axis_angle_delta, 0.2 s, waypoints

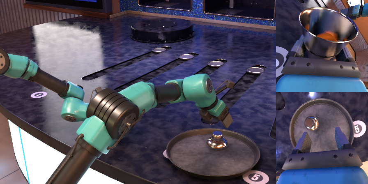R 842 -266 163, 58 -5 -82, -9 -100 0, 68. L 680 118 111, 67 -73 -15, -57 -63 52, 79. Camera -244 -1050 823, 62 69 -38, 73 -68 -5

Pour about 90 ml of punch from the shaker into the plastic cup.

right position: -2.0 -2.2 2.0; rotation: 0.50 0.86 -0.13 0.6
left position: -1.5 2.8 0.0; rotation: -0.75 0.66 0.06 8.8; gripper: 6.5
